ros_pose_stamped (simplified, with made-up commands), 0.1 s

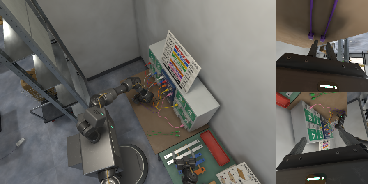R 540 -171 400, 18 80 -57, -98 22 0, 110. L 334 525 35, -42 52 -75, -78 -62 0, 28. Base. Camera 308 -339 1643, 5 50 -86, 96 -26 -10
right_pose: {position: {x: 0.5404, y: -0.1713, z: 0.3995}, orientation: {x: -0.553, y: 0.693, z: 0.289, w: 0.361}}
right_gripper: {position: 0.1100}
left_pose: {position: {x: 0.3343, y: 0.5246, z: 0.0352}, orientation: {x: -0.841, y: 0.408, z: 0.321, w: 0.153}}
left_gripper: {position: 0.0278}
base: {forward: 0.0000, left: 0.0000, turn_left: 0.000}

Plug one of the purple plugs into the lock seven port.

right_pose: {position: {x: 0.5404, y: -0.1712, z: 0.3995}, orientation: {x: -0.553, y: 0.693, z: 0.289, w: 0.361}}
left_pose: {position: {x: 0.3342, y: 0.5268, z: 0.0240}, orientation: {x: -0.840, y: 0.407, z: 0.325, w: 0.155}}
base: {forward: -0.0001, left: 0.0000, turn_left: 0.000}
